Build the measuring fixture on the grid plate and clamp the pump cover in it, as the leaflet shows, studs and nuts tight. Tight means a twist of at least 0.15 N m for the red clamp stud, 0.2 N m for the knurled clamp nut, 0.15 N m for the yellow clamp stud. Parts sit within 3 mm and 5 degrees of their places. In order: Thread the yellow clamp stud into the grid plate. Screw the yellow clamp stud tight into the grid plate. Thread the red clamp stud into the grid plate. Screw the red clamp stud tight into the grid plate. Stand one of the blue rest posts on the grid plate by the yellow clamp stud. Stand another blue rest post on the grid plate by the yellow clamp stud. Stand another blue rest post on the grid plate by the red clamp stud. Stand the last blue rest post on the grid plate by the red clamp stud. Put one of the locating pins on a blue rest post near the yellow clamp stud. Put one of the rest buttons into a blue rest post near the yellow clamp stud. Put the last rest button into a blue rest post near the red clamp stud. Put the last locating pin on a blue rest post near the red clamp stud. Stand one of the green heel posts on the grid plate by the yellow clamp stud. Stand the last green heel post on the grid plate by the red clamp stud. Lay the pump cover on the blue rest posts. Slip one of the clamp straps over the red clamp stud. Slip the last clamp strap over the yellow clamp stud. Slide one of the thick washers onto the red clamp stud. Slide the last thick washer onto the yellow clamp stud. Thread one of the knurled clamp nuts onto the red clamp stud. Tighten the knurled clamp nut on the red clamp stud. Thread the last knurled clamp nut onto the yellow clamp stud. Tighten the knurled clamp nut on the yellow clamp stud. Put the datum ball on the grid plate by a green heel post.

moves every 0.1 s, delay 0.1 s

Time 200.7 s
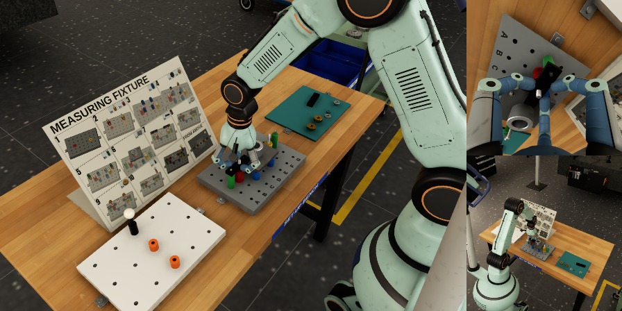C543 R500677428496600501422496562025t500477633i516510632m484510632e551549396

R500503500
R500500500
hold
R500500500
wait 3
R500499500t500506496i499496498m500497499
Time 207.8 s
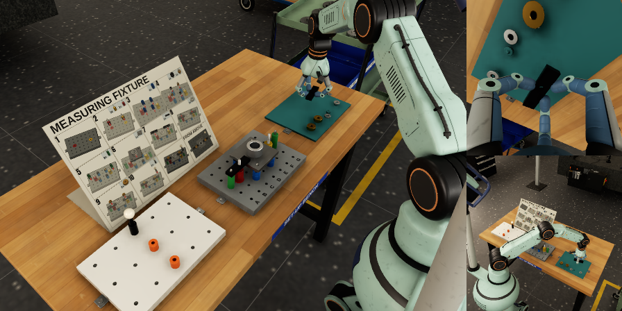C543 R564680519500600501412500548025t500477632i515511631m484511631e576574441

R472483456499504501500
R473486456499504500500
R473488456499505500500
R472489456500505501500t500506497i500495499m500495499
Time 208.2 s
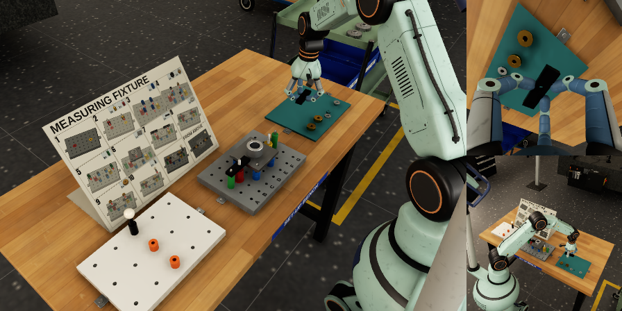C543 R552673500499600501415499553025t500476633i515510631m484510631e571561428

R471488455500505501500
R472487456499504501500
R473487457499504501500
R473488458500504501500
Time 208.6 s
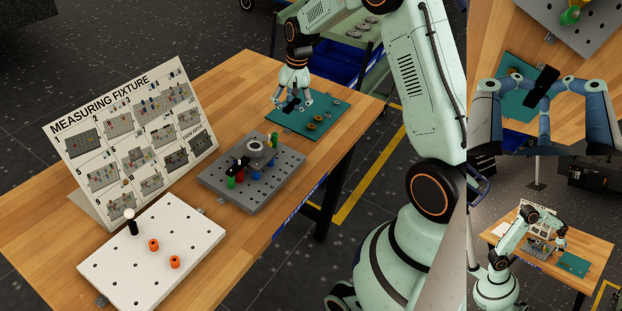C543 R539668481498600502419497559025t500476633i515510631m484510631e567551415

R473490457500503501500
R472494456
R475501460499501500500
R483511473
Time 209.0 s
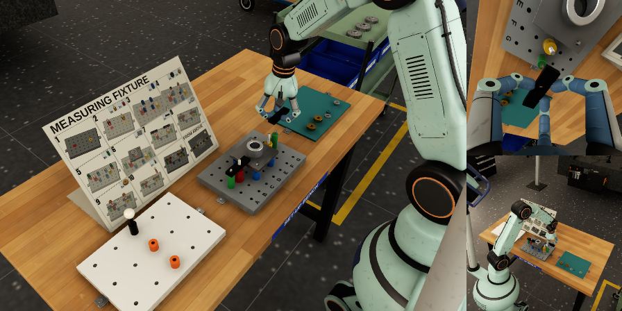C543 R527664462497600503422496562025t500476633i515510632m484510631e565546404

R491517486
R497514495
R499507499
R500502500
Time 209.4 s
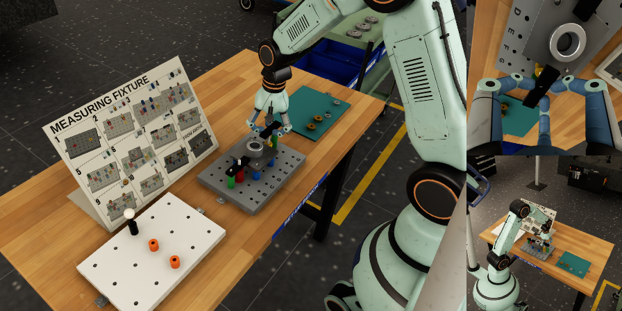C543 R523670457498600502422497562025t500476633i515510632m484510631e562547405

hold
hold
R500500501
R500500501500500499500
R500502501
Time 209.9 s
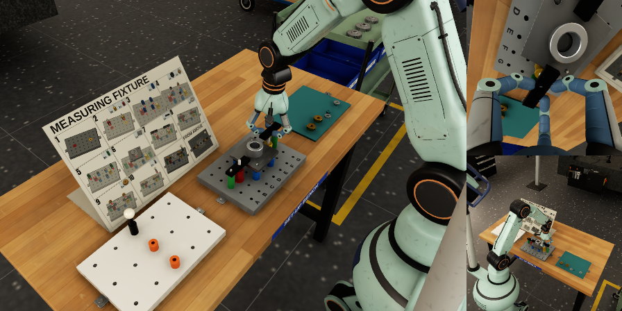C543 R523671457497600502422497562025t500476633i515510632m484510631e562548406

R500503500
R500504500
R501505500
R501505500
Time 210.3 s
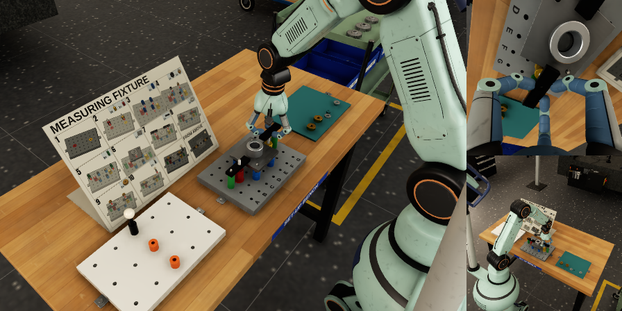C543 R523672457498600502422497562025t500476633i515510632m484510631e561548406

R500504500
R500504499
R500505499
R500505500
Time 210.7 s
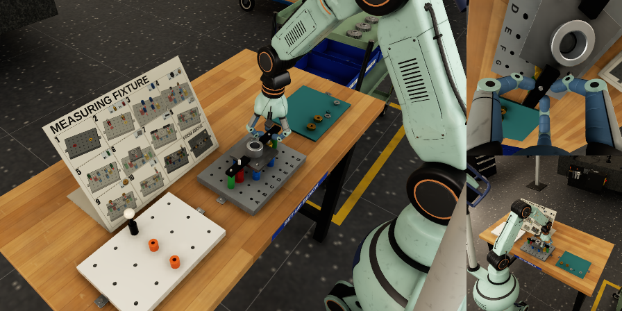C543 R523674457498600502422497562025t500476633i515510632m484510631e560549407

R500505500
R500505500
R500504500
R500504500
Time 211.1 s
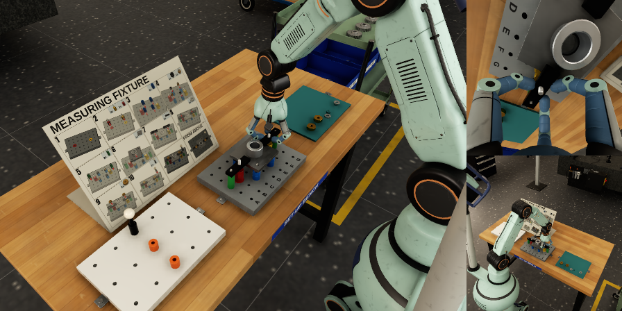C543 R523677457498600502422497562025t500476633i515510632m484510631e559550408

R500505500
R500504500
R500499500t500506496i501495499
hold
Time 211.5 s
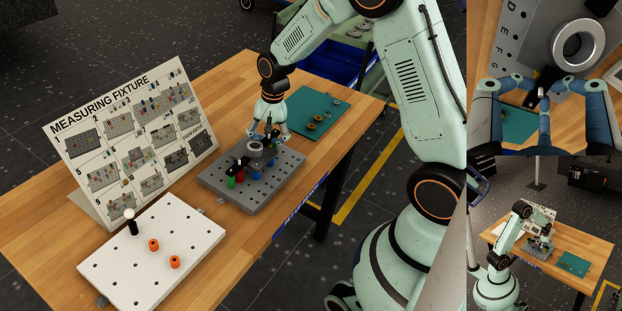C543 R523678457498600502422497562024t500476632i515510631m484510631e559551409

hold
Rt500505498i497497497m504497497
hold
hold
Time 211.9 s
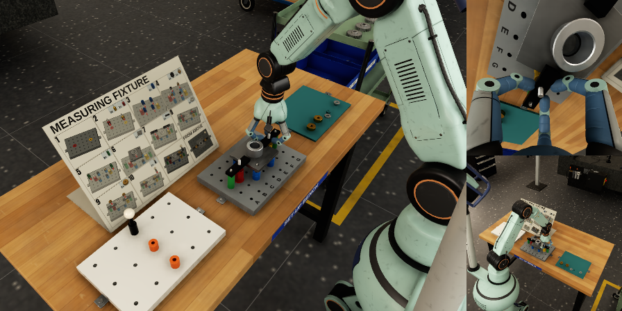C543 R523677457498600502422497562025t500476632i516510631m484510631e559551409

Rt500504499i498497499m502497499
R500499500t500501500i500499500m500499500
R500498500t500499500i501500501m498500501
R500496500t500497499i503501500m496502500
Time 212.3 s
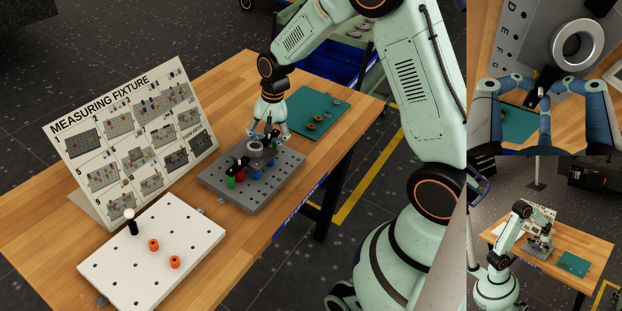C543 R523677457498600502422497562024t500476633i515511631m485511631e559550408

R502489502t500495499i505503500m494503500
R506482505500499500500t500494500i509504500m492504500
R517482514500496499500t500497501i508503501m493503501
R527486524500493499500t500500501
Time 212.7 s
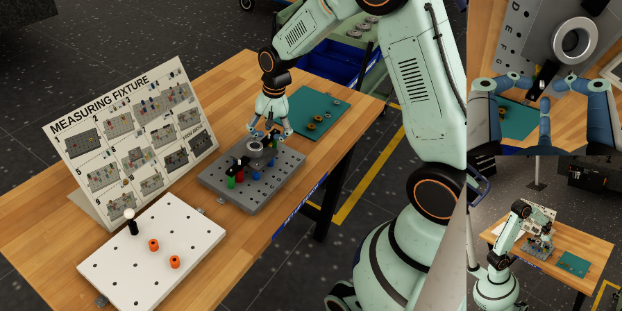C543 R525672458498600502421497561038t500470632i521513631m479514631e563548407

R533496530499488500500
R534504530499484500500m499500501
R532507528500482499500
R529507526500482499500
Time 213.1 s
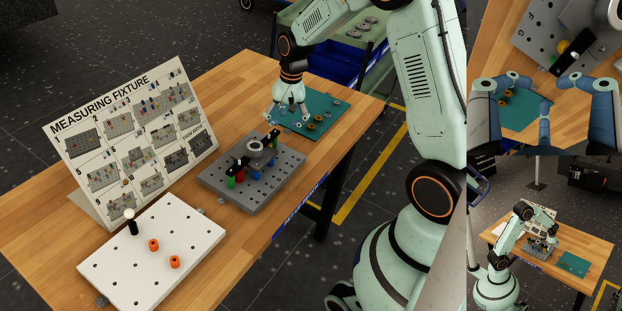C543 R538670469498600501412498548042t500471633i525514632m476515632e567549411

R527508525500482499500
R527508524500482499500
R527507524501482499500
R528506524501482499500
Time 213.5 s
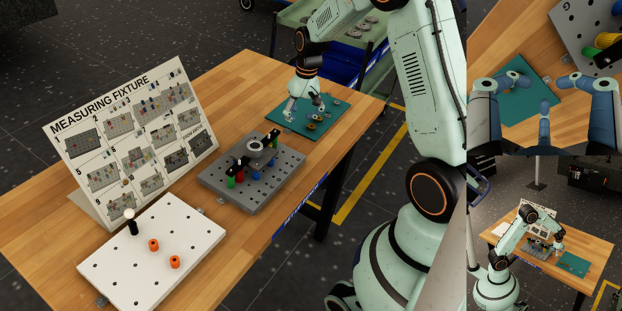C543 R550673480499600500403499522042t500471633i525514632m475515632e571552419

R529506525500482499500
R529507526500482500500
R532508529500482500500
R535511530501483499500
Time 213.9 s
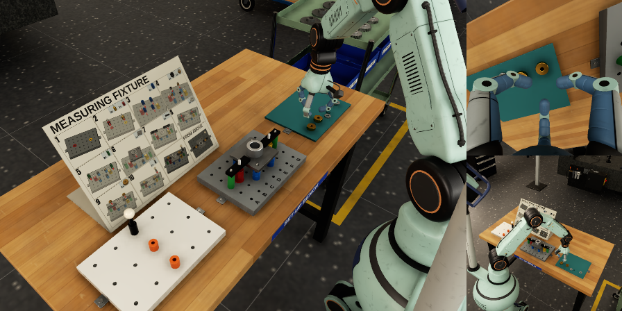C543 R564677492499600499400499491042t500471633i525514632m475515633e577559429

R535518530501488499500
R531524527501494499500
R520527518
R510525509
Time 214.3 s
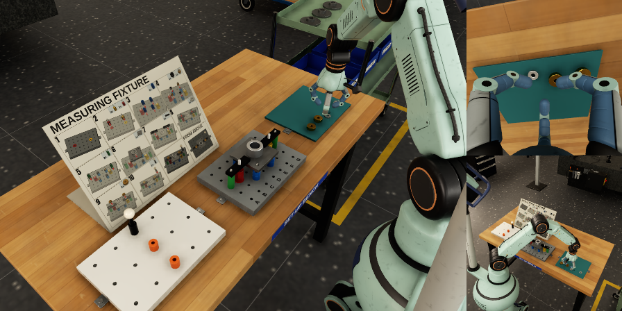C543 R579685504500600500403500476042t500471633i525514632m475515633e583568438

R503517504500500500500
R500508501
R500503500
R500501499501500500500
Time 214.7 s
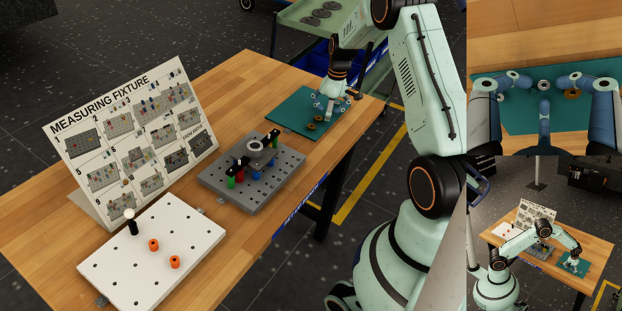C543 R580691506500600499403500476042t500471633i525514632m475515633e583572441

R500501499
hold
hold
R500503500t500505500i496498501m504497500
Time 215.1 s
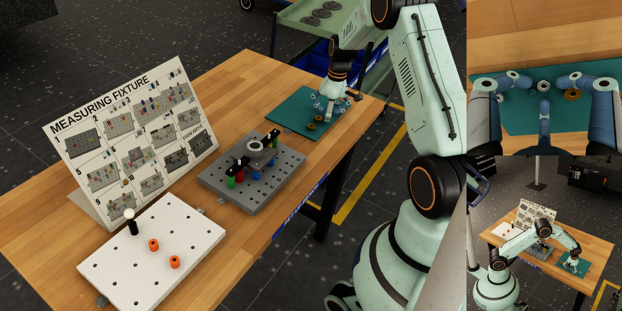C543 R580692506500600500403500476042t500471633i525514632m475515633e583571441

R501506501
R501506501t500501500i500499500m500499500
R500504500t500504498i495497497m505497497
R500502500t500501500i499499500m501499500
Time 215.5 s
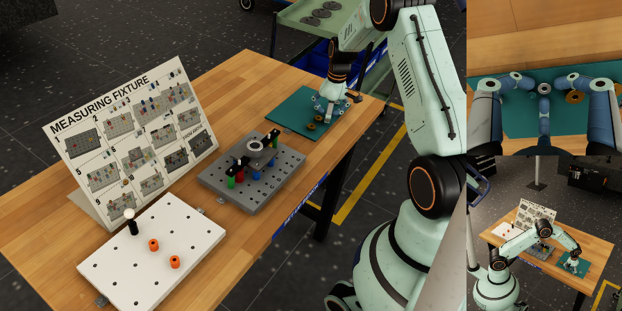C543 R580694506500600500403500476034t500475633i522513633m478513633e583573441

Rt500503498i494497497m506497497
Rt500507496i489494494m511494494
Rt500508496i488493493m512493493
Rt500502502i499499503m501499503
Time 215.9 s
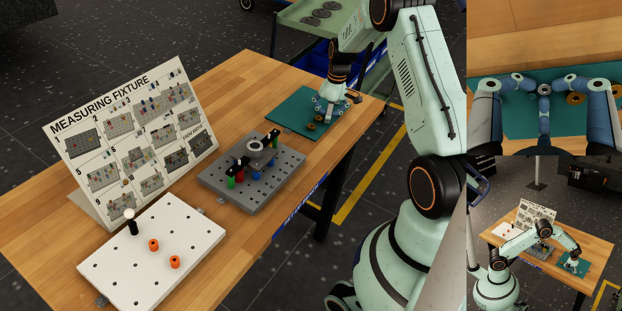C543 R580694506500600500403500476018t500480629i514508628m486508628e583573442

R500500499t500496503i505503505m495503505
R500501499t500498502i502502503m497502504
Rt500503499i498499500m502499501
Rt500506498i494496497m504498499
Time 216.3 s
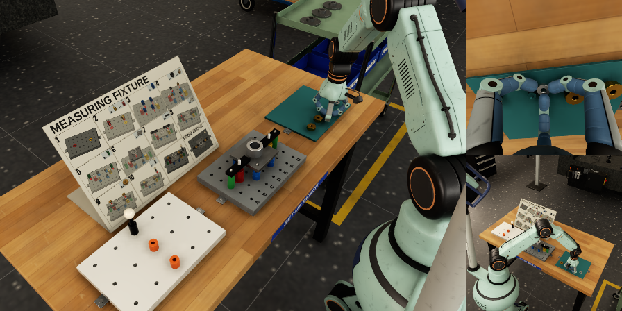C543 R581694506500600500403500476018t500480631i514508631m487507629e583572441

Rm504498500
Ri494497498
Rt500504499
Ri495496497
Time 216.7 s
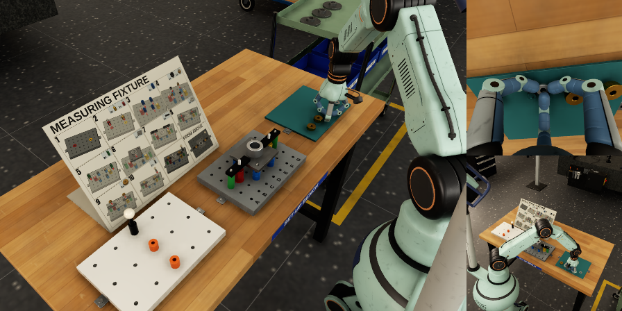C543 R581694506500600500403500476011t500483630i512508630m491505628e583573441

Rt500504499i495495497m501500501
R500501500t500504499m501499501
R499496500
R498488499
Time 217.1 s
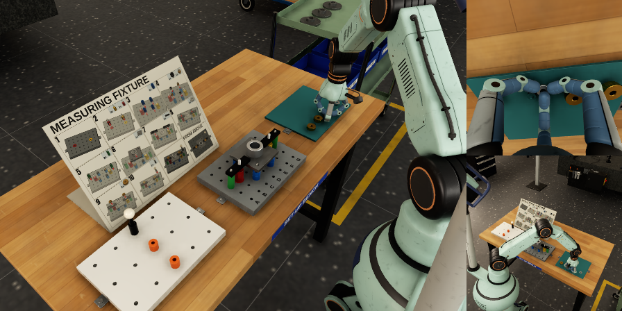C543 R581694506500600500403500476008t500485631i510507630m493504628e583572441

R492476492t500502500i497499500m502499500
R485470483t500503500i497499500m503499499
R504508504t500502503i500501505m501500504
Rt500502503i499500504
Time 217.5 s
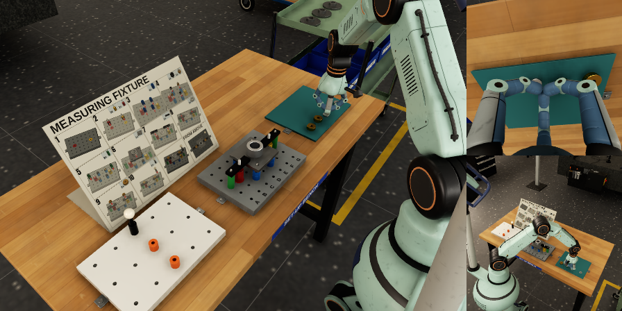C543 R577685502500600500403500476002t500488630i506503629m493503629e581566436

Rt500503502i498500503m502500502
R500499500t500505500i496498500m504498500
Rt500505500
Ri498499499m503499499
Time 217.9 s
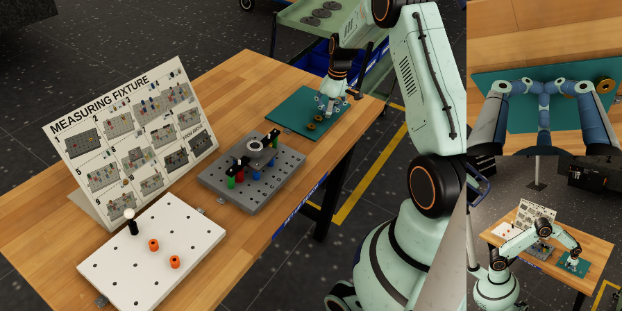C543 R580690505500600500403500476000t500492633i506504634m493504634e583570440

R502502501500501500500t500498499i503502499m498502499
R503503500t500489499i510506499m490506499
R502503499t500485500i514508499m487507499
R500503500t500486500m488506499
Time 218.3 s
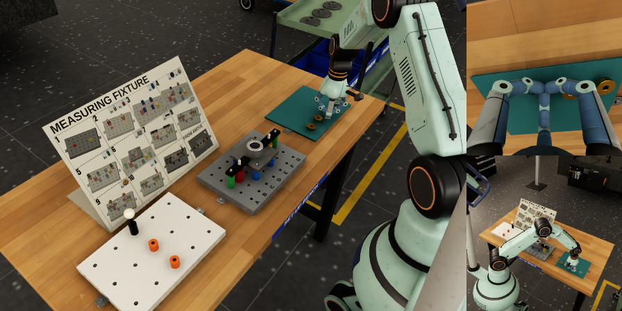C543 R581691505500600500403500477005t500489633i509506633m491506633e583570440

R500503500t500493499
hold
Rm499501500
hold
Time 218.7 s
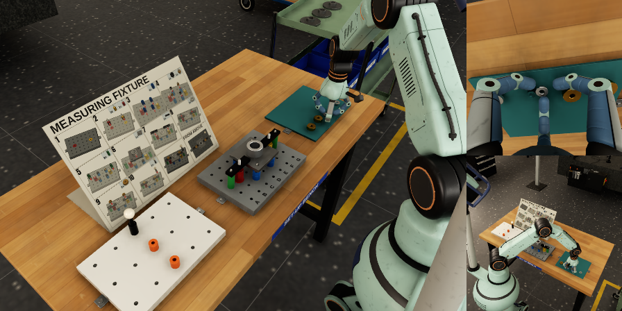C543 R581692505500600500403500477032t500476632i521512633m479512632e583571440

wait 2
R499495502
R498491504
R497495506
R497503506
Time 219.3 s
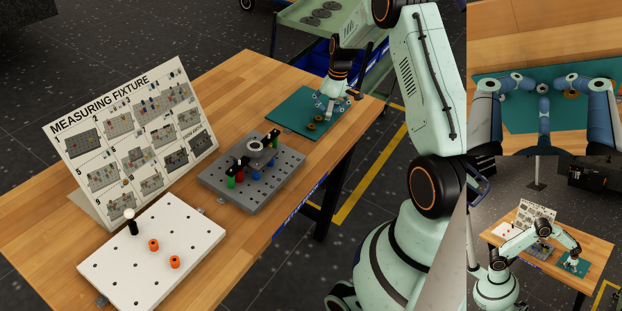C543 R580690506500600500403500477032t500476632i521512633m479512632e583570440

R498506504
R499505502
hold
hold
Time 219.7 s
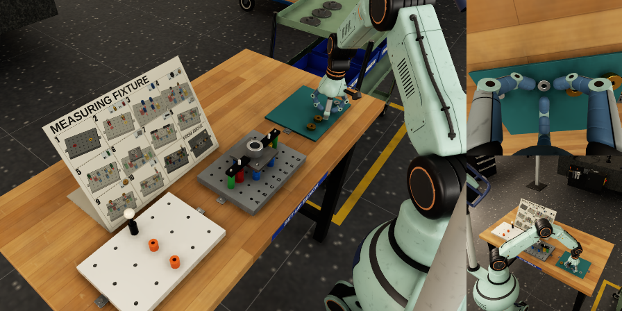C543 R579692507500600500403500477032t500476632i521512633m479512632e583572441

hold
R502500499500498500500t500494500i505503499m495503500
R504500497500497500500
R504501497
R503502498i502501500
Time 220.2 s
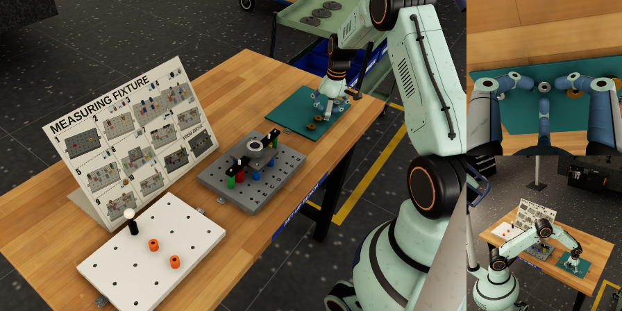C543 R580692507500600500403500475039t500472632i524514632m476514633e583572441

R501504499
R500506499
R500506500
R500504500
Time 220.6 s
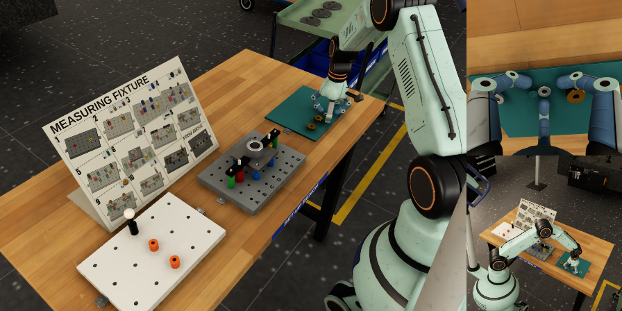C543 R581693506500600500403500475043t500470632i526515632m474515633e583573442

hold
R501502500i498499499m502499499
Rt500502500i494497498m506497498
Rt500505498i492495497m507496497
Rt500499501i502501501m498501501
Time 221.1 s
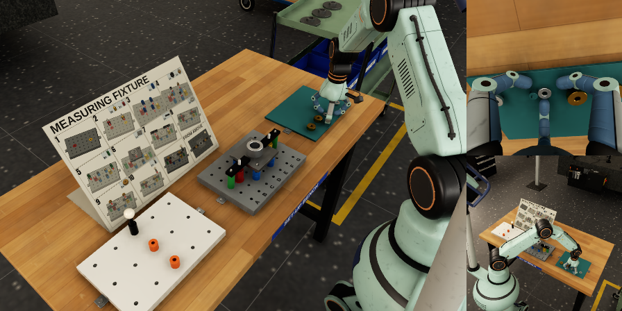C543 R581694506500600500403500475038t500471632i522513631m478513631e583573442

R499501500500499500500
Rt500496502
R500501500500500500500t500496502m497502502
Rt500504501i497498501m503498501
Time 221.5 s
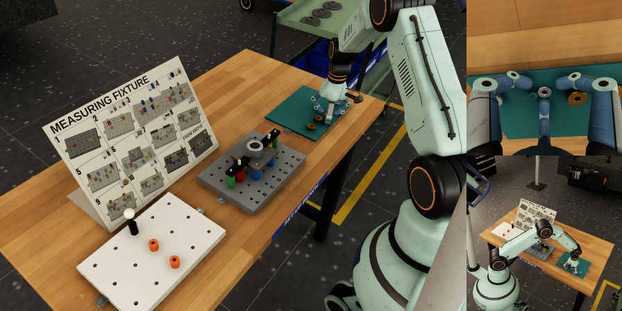C543 R581694506500600500404500474040t500471632i524514631m476514632e583573442

Rt500506501i497498501
hold
Rt500504500i496498500m504498500
Ri496498500m504498500
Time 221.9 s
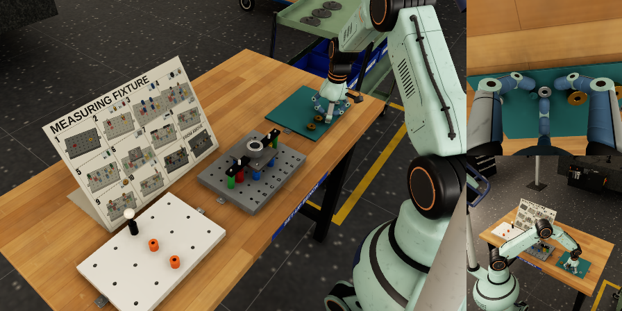C543 R581694506500600500403500474033t500476632i522513632m479512632e583573442

Rt500502500m504498500
Rt500503501i497498501m504498501
Ri497498501m504498501
Rt500503501i496498501m504498501
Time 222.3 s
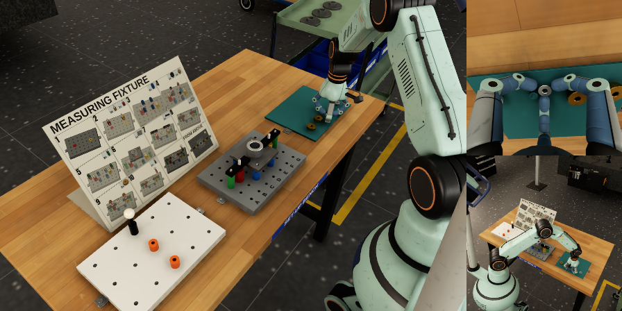C543 R581694506500600500403500474023t500480633i517510632m484510632e583573442

Rt500504500i496498500m504497500
Rt500504500i496497500m504497500
Rt500504500i500499500m500499500
Rt500500499i498499499m502499499
Rt500502498i495498497m505497497
